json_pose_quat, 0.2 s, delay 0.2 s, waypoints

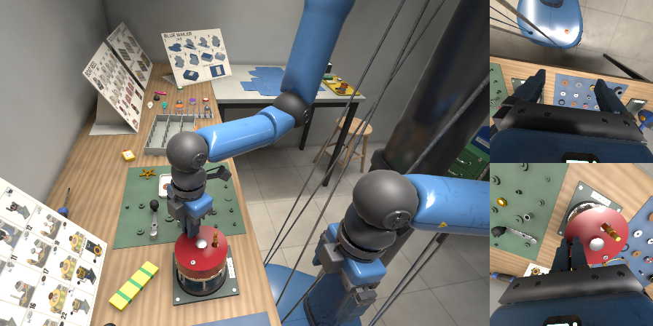R 403 -7 131, 1 0 -100, -60 80 0, 9. L 159 202 192, 0 0 -100, 0 100 0, 94. Base. Camera 407 399 645, -22 -76 -61, -97 21 9
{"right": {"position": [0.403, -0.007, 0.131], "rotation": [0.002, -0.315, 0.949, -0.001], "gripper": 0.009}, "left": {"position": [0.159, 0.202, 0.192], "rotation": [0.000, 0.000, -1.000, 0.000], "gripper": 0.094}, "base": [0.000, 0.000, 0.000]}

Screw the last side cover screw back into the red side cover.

{"right": {"position": [0.402, -0.008, 0.131], "rotation": [0.002, 0.113, 0.994, -0.002], "gripper": 0.000}}
